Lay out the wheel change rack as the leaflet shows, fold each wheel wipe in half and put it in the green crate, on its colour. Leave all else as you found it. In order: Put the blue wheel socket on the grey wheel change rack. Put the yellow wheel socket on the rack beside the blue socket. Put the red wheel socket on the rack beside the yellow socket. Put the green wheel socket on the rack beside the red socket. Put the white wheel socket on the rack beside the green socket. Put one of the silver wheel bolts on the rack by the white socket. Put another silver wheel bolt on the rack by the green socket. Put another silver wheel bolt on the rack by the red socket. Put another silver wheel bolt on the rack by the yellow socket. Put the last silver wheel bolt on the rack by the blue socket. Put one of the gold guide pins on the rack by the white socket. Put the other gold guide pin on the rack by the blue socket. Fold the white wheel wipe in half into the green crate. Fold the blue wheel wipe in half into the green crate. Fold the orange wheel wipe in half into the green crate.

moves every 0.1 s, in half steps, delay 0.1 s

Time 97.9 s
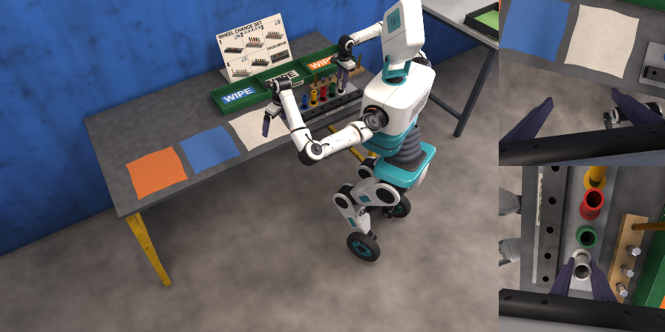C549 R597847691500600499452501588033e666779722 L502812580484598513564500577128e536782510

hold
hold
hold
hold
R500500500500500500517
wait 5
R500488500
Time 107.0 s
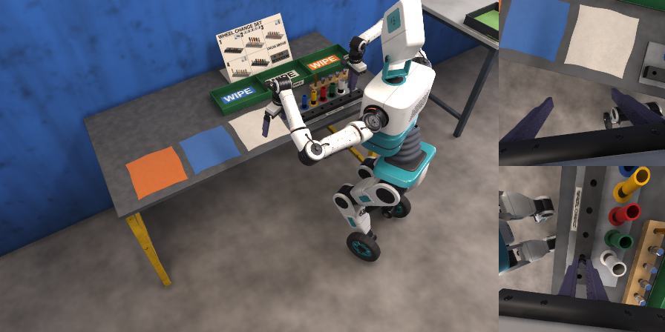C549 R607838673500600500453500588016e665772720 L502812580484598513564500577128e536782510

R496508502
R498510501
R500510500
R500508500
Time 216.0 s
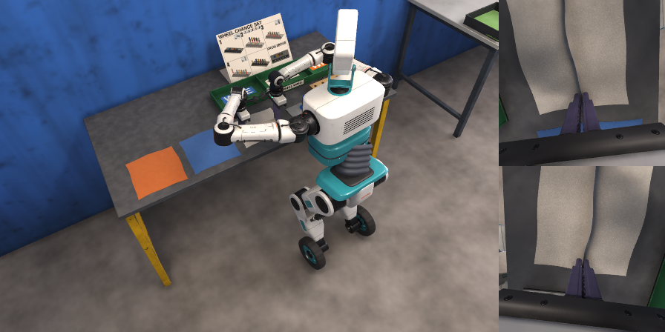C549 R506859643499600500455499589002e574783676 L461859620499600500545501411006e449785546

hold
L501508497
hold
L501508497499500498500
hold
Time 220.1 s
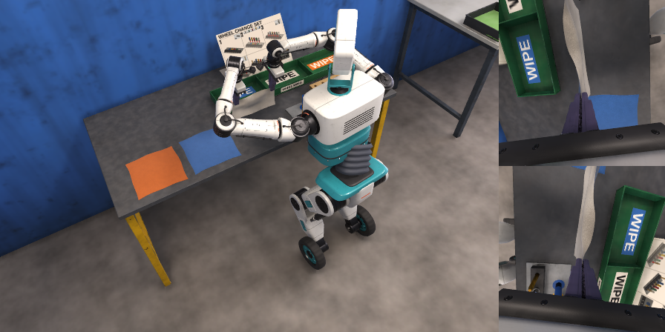C549 R501814652491598518455480587002e576759668 L456814629491598518545521413003e451773546

hold
hold
hold
R504500516503500501500 L501500515501500502500
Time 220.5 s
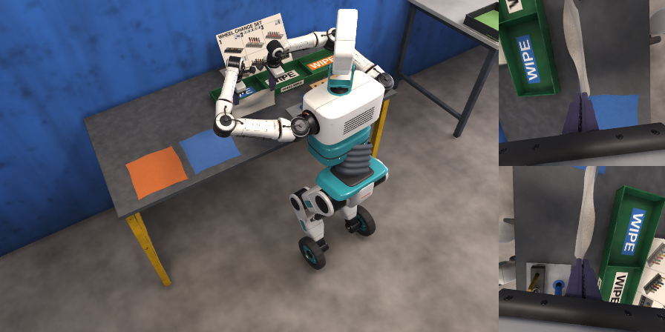C549 R501814652491598518455480587002e576759668 L456814629491598518545521413003e451773546

R506498533505500502500 L505498531504500503500
R507496550506500504500 L508498547506500504500
R507496562507500505500 L509498558509500504500
R509496571510502506500 L508498570511500504500
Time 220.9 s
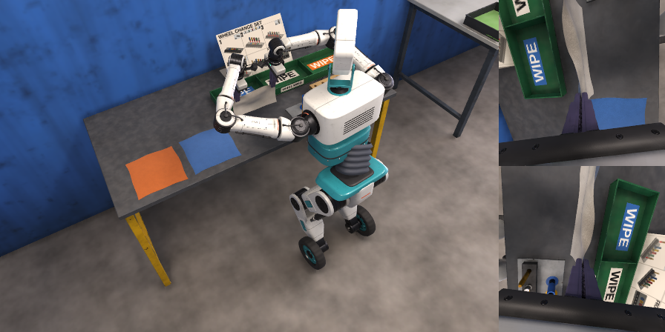C549 R502814660489597522456476586002e578759671 L457814637489597521544524413003e451771551

R514496576512500505500 L509498576512500505500e508482547
R516496575511500504500 L509494576512500505500
R515494573509500504500 L511490575512500505500
R515494573510500506500 L515492573510500506500
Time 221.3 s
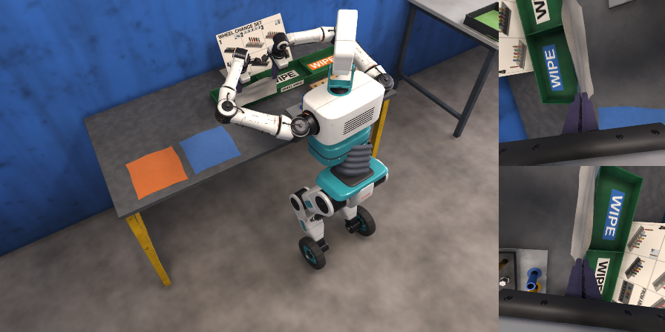C549 R505813677486595529457468584002e586760676 L459813653486595528543532416003e452768562

R519496573509500504500 L517496572510500506500
R521496572509502504500 L519496573509502504500
R521496572509500504500 L522498574511502504500
R525498572509500504500 L524500573511500504500
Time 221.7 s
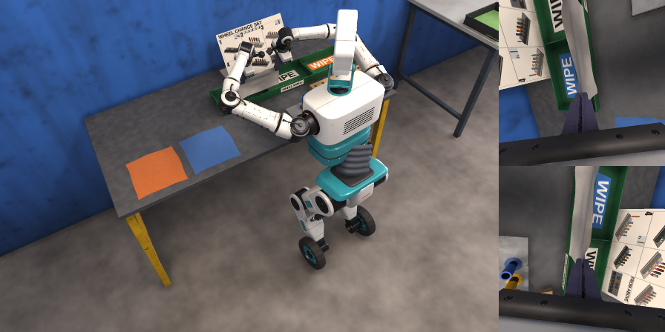C549 R509812693482592535459460582002e593760682 L463812670483592534541538417003e456766574

R527498571509500504500 L525498572509500504500
R529498570508500503500 L529496570507500505500
R531498570506500504500 L532496567509500504500
R533498569506502504500 L532498567509500504500
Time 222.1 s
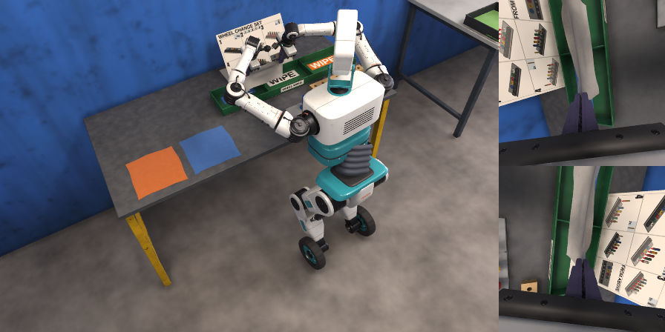C549 R515811709480589540460455580002e602762687 L470812686480590539540544420003e461765587

R533498566508500503500 L533500569506500504500
R534498568508500503500 L535500570506500504500e541494553
R534500568506500504500 L536498567508500503500
R535500565506500504500 L535498565509500504500
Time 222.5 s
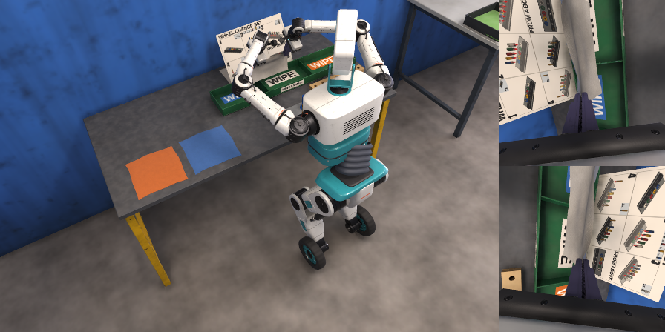C549 R523811724478586545461450577002e611764690 L477812701478587544539549422003e469764599

R535500565506500504500 L533502566508500503500
R536500567506500504500 L533500566508500503500
R534500568506500504500 L535502565506500504500
R532508562505502502500e525508505 L533508562506500504500
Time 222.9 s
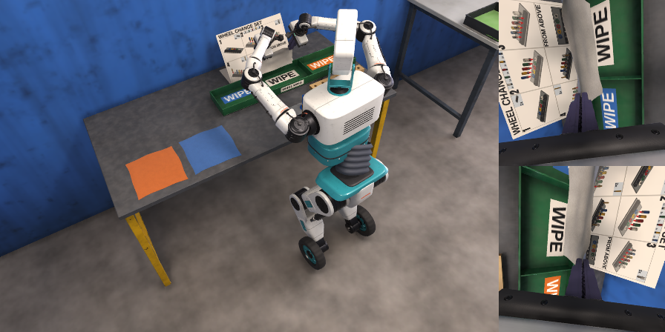C549 R531811739475584548462446575002e619767693 L485812715476585548538553425003e479765610

R528518555505502502500e522510504 L528518555506500504500
R522528538505500502500 L520530539506500504500
R514540524 L514538527
R507542510503500501500 L507542514
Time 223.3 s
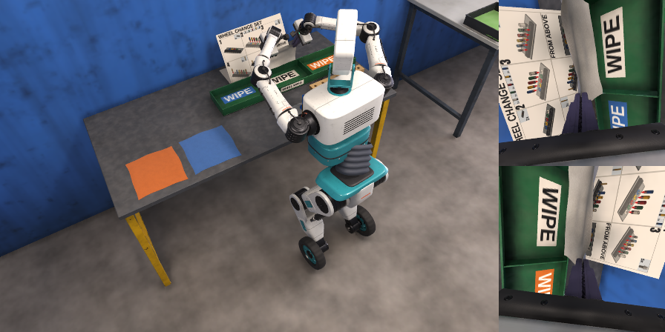C549 R536816750474582551463443573002e625770694 L491817726474582551537557427003e490769619

R502542504 L503542505
R500536500 L502538499
R500532500 L499532498
R500524500 L497524499
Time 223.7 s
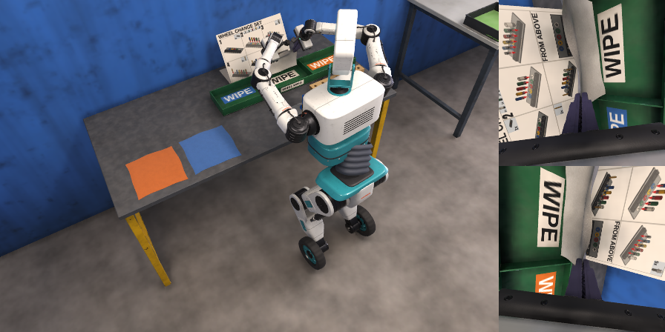C549 R537825751474581552464442573002e627774695 L491826727474582551537557427003e490773620

R500518500 L500516500
L500508500
R502502499 L500502500
hold
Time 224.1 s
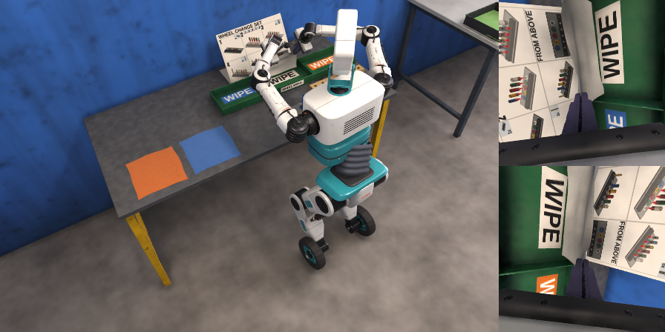C549 R537828751474581552464442573002e627776696 L491829727474582551537557427003e489775620

hold
hold
hold
hold
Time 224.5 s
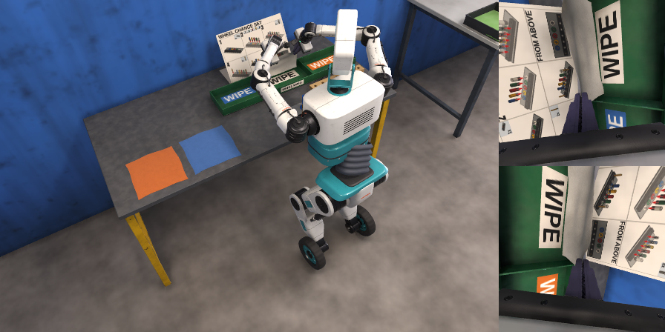C549 R537828751474582552464442573002e627776696 L491829727474582551537557427003e489775620

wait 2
R499504498 L501504497
R498510496 L500510496
R500516496499498498500 L500516491
R503520492497498499500 L503518487
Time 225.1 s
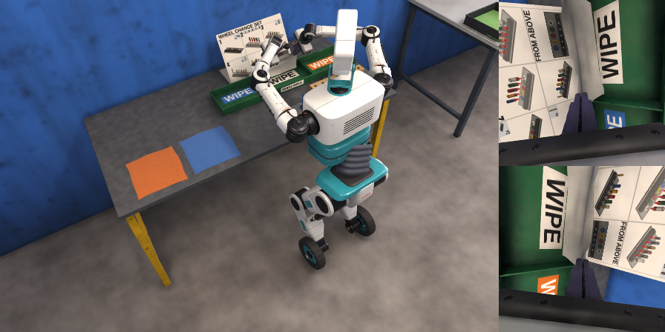C549 R537830750474582552463442573002e627776696 L491830726474582551537557427003e488775620

R507520487497500499500 L503518485
R510520484497500499500 L507518483497500499500
R511518481497500499500 L510518479
R511516481496500497500 L510518479497498499500
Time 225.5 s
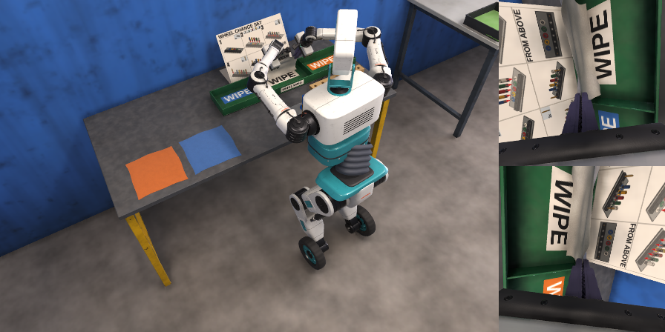C549 R538834747474583550462444574002e628778696 L493834723475583550537556426003e485776618

R511516481 L510516479496498497500
R511516481497500499500 L509516482496500497500
R511518481497500499500 L509516482497500499500
R509518482496500497500 L509518482497500499500
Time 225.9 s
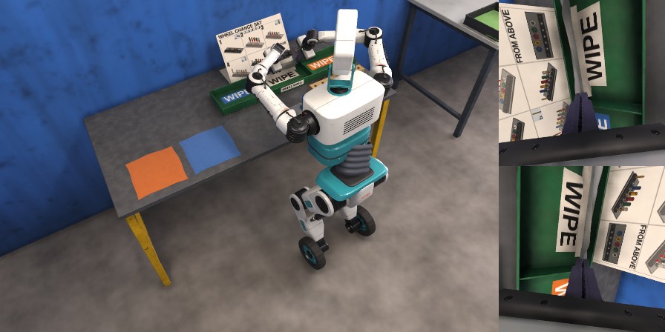C549 R541837743475584548462446575002e631779696 L495838719475584549538555425003e483776617

R509520482496500497500 L507520483496500497500
R507520483 L507522483
R507520483497500499500 L509520482497500499500
R509520482496500497500 L507518483496500500500
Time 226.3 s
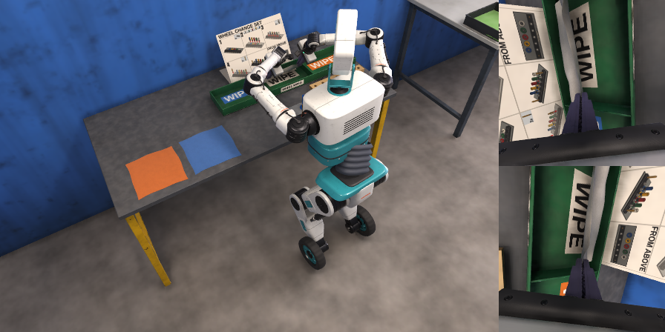C549 R542842739476585546461448576002e632780696 L497842715476585547539553424003e481777616

R509520482496500497500 L508518485
R508520485 L511520486497500499500e496498497
R508520485497500499500 L508520485496500497500e496498497
R506520486497500499500 L508522485
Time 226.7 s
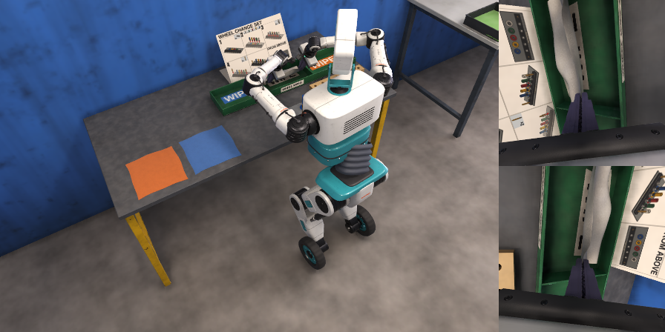C549 R544846735478587545460450577002e634781696 L499846711477586545539550423003e480778615

R506524486496500497500 L506524486497500499500
R508524485496500497500 L506522486497500499500
R509522487 L504520487497500499500
R506516490497500499500 L504518489497500499500
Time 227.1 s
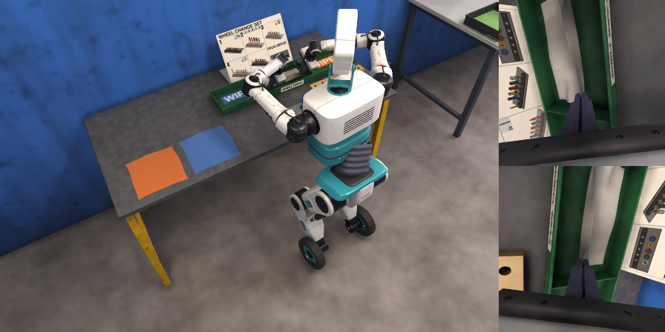C549 R546851732479588543460452578002e634783696 L500851708478587543540548422003e479779615

R504512494 L503514492
R503508496 L502510495
R504504498 L501506497499500498500
R502502499
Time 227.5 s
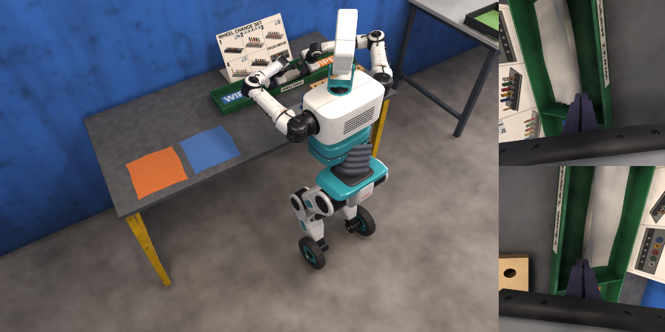C549 R547854730479588542460453579002e635784697 L501854706478588542540548422003e478780615

hold
hold
R502500499496500497500 L502500499497500499500
R504500496494500496500 L503498496493500499500
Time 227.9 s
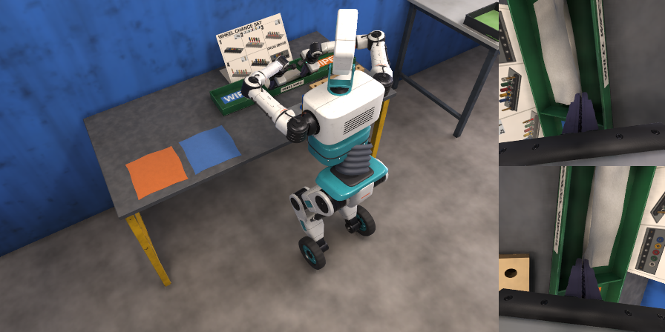C549 R547854730479589541460454579002e635784696 L501854706479588542540547421003e478780614

R505498493491500496500e497490499 L503496496492500497500
R504498491491500496500e495488498 L504496496491500496500
R504498491491500496500 L504496494488500495500
R504498494491502496500 L505494493488500495500
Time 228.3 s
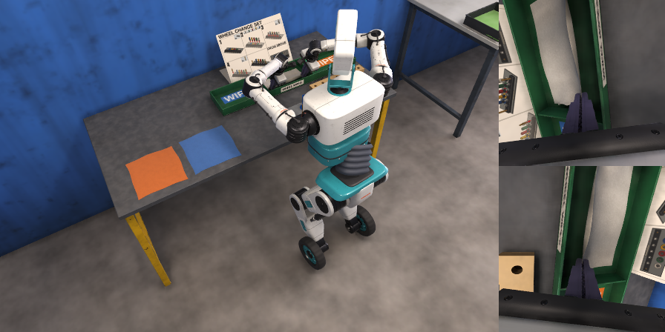C549 R548854728482592536458460582002e634782696 L502854705482592536541540418003e479780615

R504496494491500496500 L505494493491500496500
R504498494494500496500
L501500497497500499500
hold
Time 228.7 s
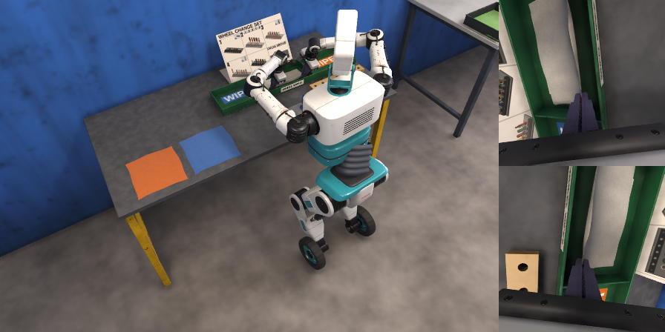C549 R549853727485594531458466584002e633782696 L503853704484594531542535416003e480781616

hold
R500500500500500500515 L500500500500500500516
hold
hold
hold
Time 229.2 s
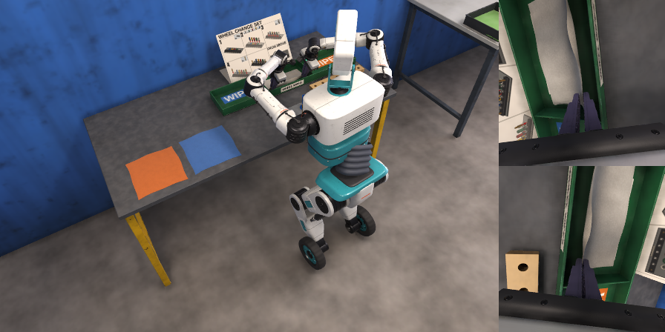C549 R549853727484594531458466584002e633782696 L503853704484594530542534416018e481781616

hold
hold
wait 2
R502494499 L499494498
R503488496 L501488497
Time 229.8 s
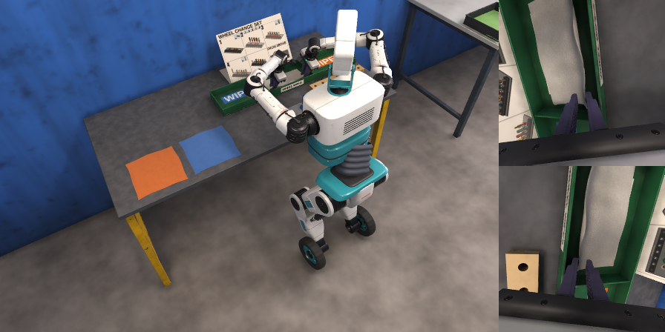C549 R549853727485594531458466584017e633782696 L503852704484594530542534416019e481781616

R502482495 L502482495
R503478492 L505478493
R503476492 L507476492
R504474491 L507476492
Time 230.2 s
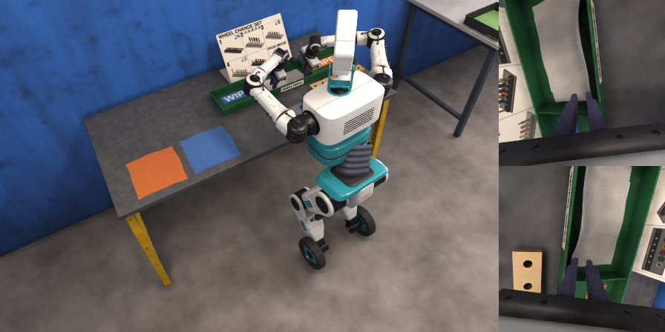C549 R549849726484594531458466584017e634780696 L503848703484594531542534416019e480778615

R503470492 L504472491
R503466492499500498500 L504466491499500498500
R503462492496500497500 L504460491
R501456493 L504456491496500497500
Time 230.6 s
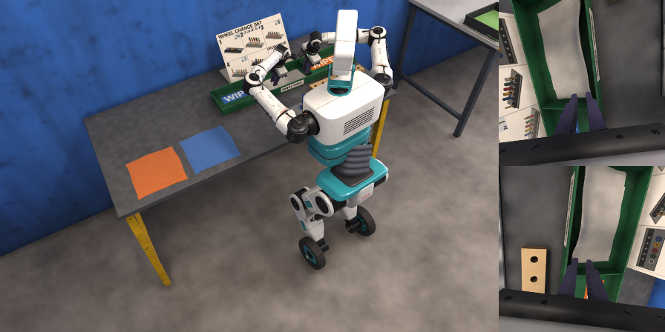C549 R550842724485594530457466584017e635778695 L504841701485594530543534416019e479775614

R504450494495500498500 L503452492494500496500
R504446496494500496500 L503448492494500496500
R503450496494500496500 L504448494494500496500
R502458495494500496500 L503456496494500496500
